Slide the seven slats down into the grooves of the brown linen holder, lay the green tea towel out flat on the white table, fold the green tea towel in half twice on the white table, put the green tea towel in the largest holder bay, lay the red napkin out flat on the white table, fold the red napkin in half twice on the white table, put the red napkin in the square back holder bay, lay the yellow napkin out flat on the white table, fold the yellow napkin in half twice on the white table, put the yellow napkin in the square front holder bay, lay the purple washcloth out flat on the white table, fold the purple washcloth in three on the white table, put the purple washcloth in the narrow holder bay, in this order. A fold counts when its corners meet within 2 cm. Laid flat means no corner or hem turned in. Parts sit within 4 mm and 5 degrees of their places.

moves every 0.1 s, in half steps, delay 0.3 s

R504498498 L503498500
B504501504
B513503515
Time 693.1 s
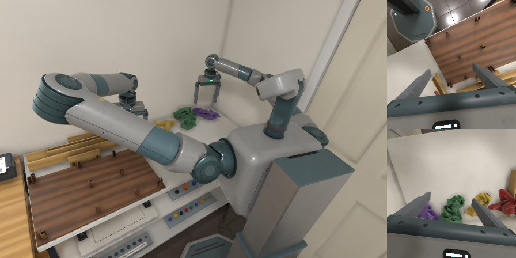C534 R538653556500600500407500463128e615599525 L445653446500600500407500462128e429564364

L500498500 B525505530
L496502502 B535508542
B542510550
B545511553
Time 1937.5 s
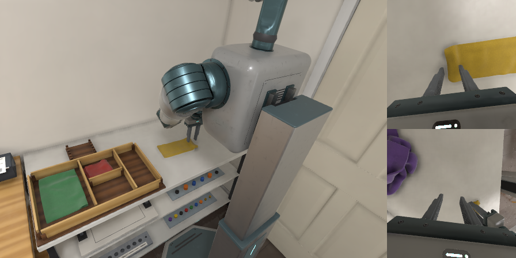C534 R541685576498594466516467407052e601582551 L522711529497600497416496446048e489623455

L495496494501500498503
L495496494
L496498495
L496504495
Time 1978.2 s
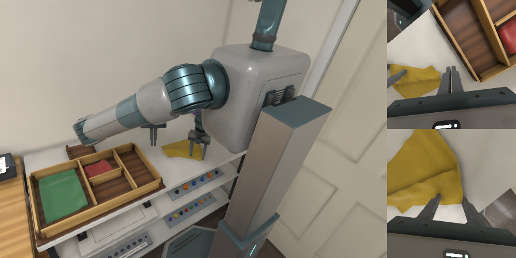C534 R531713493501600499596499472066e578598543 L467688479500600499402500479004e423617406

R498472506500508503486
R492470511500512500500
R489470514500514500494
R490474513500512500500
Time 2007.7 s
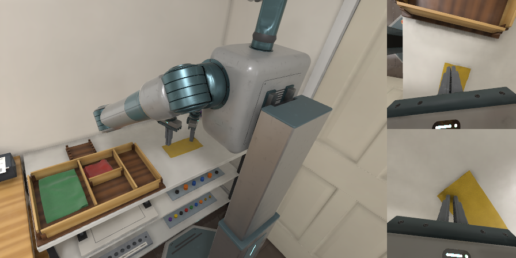C534 R522714535501600503482503402011e583590547 L487693491500600500416500554002e432616426

R504500508500500500506
R504500508
R504500508500500500506
R504500508
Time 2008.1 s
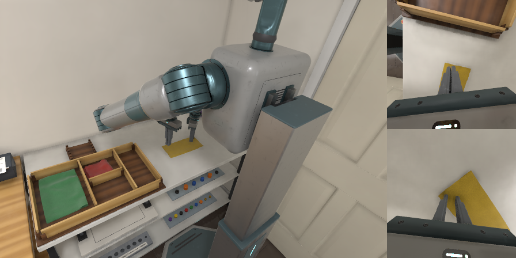C534 R523714537501600505482505402029e583590547 L487693491500600500416500554002e432616426

R502500507498502499506
R503500510
R501500508497500500506
R501500508
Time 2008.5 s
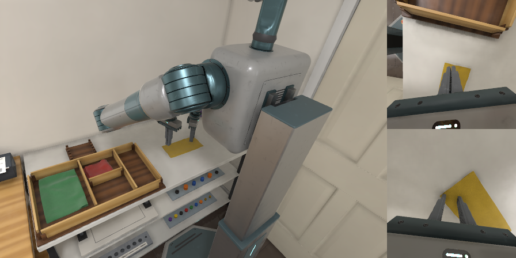C534 R523714538501600504482504402041e584590548 L487693491500600500416500554002e432616426

R502498507500500500504
R502498507500500500500
R502494504
R502490504
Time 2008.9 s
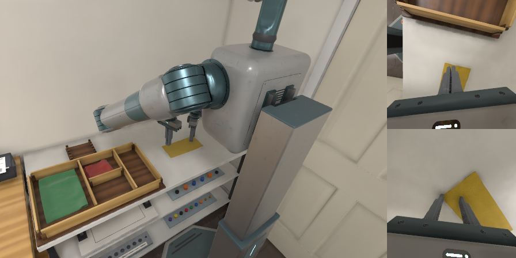C534 R523714540501600502482502402051e584589548 L487693491500600500416500554002e432616426

R502484501499500502500
R500480500
R500478497
R504474498497498500500
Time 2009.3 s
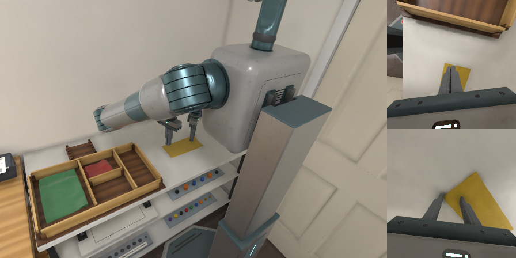C534 R524714541501600502482502402051e585589548 L487693491500600500416500554002e432616426

R510470497496494502500e511476508
R521464496495486504500
R530458493494480505500
R540452493494474505500
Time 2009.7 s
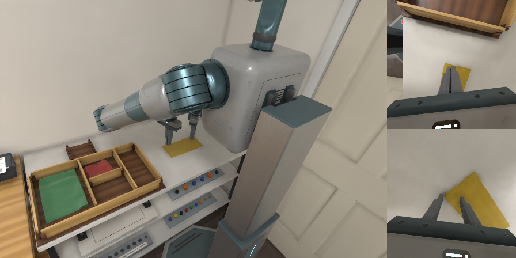C534 R524710541500600501482501402051e587587549 L487693491500600500416500554002e432616426

R547448491492472507500
R550446490492470507500
R548446489492470507500
R546446490492470507500
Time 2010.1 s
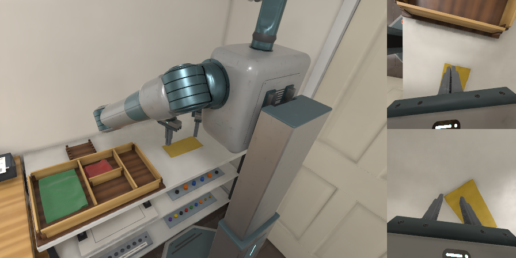C534 R529703541497600497494497400051e593581551 L487693491500600500416500554002e432616426

R543450490492472507500
R534458491494476505500
R526470492495482504500e527476501
R515482494
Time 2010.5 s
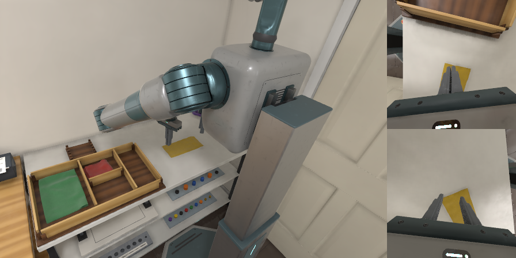C534 R537695539494600492512493401051e605574552 L487693491500600500416500554002e432616426

hold
hold
hold
hold
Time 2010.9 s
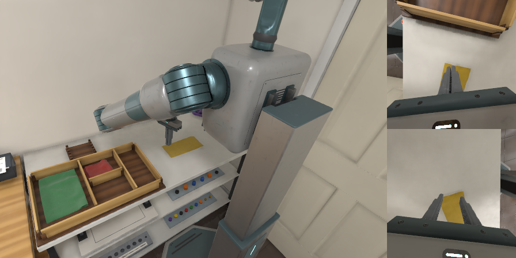C534 R541690539493599489521491403051e612570553 L487693491500600500416500554002e432616426

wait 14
L503500500500494500508
L508502506500488500524
L515506514500478500500
L520508523500468500518
L525510527500460500500
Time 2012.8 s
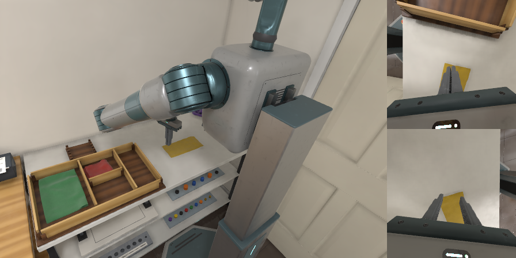C534 R541690539493599488522490403051e612570553 L487693491500600500416500554002e432616426

L528512529500456500518
L528512529502456501500
L529512532503456500519
L529512532503456500500
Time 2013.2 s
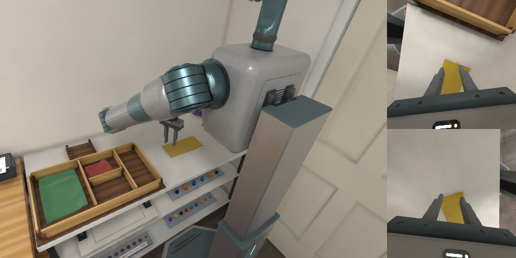C534 R541690539493599489522490403051e612570553 L490695494500600500408500539044e437618428

L529512532500454500518
L529512532500454500500
L530514530500454500518
L530512530502456501500
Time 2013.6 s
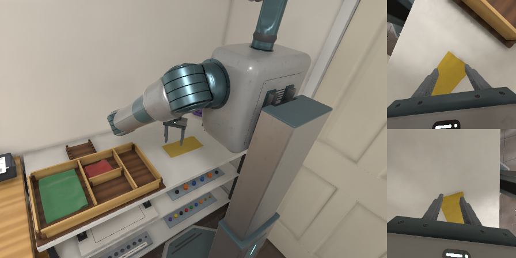C534 R541690539493599489522490403051e612570553 L494697499500600500401500517081e444623432

L530512530502456501510
L528516529502456501500
L528520529501458498500
L528526529501460498500
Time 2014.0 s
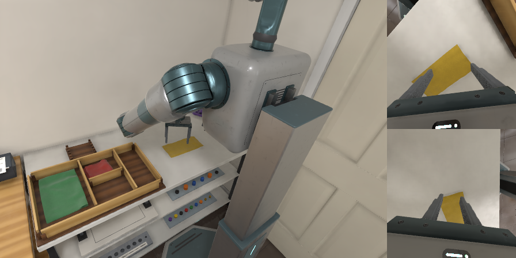C534 R541690539493599489522490403051e612570553 L499699506500600499401500487117e452626435

L527530528501460498500
L526532525502464501500e548508519
L521532521502468501500
L515528517502476501500
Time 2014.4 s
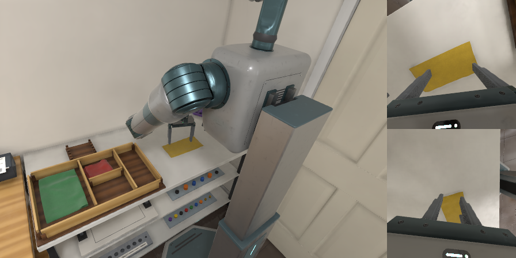C534 R541690539493599489522490403051e612570553 L504703511500600499407500462127e460629438

L512524511502484501500
L506518505500490500500
L502516501
L500514500
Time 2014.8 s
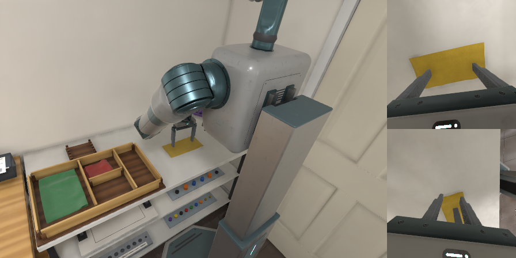C534 R541690539493599489522490403051e612570553 L508708515500600499416500446127e468630441

L500514497
L500512497
L500512497
L500508497
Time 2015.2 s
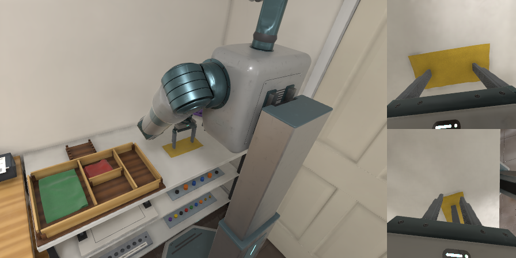C534 R541690539493599489522490403051e612570553 L509712517500600499419499441127e471631441

L500506497
hold
hold
hold
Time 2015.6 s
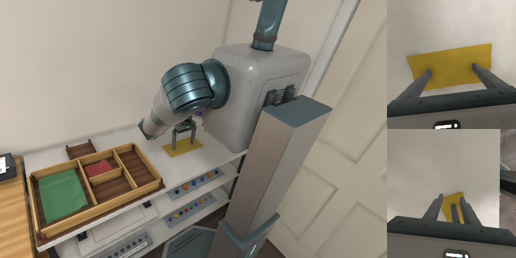C534 R541690539493599488522490403051e612570553 L509714517500600499419499441127e472632441

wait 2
L500500493502504501500
L502500491502508501500
L504500485501514498500
L505502481500520500500
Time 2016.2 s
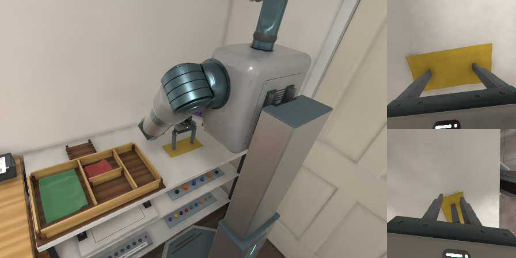C534 R541690539493599488522490403051e612570553 L509715517500600499419500442127e472632441

L505502474500524500500
L506502472500526500500
L506502472500528500500
L506502472500528500500
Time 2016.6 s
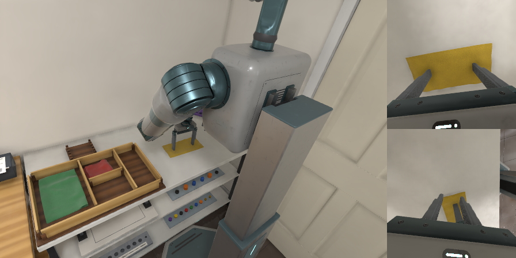C534 R541690539493599488522490403051e612570553 L509715515500600500414500449127e470632440

L506502472500528500500
L507502470500528500500
L507504470500528500500
L507504470500528500500e484496495
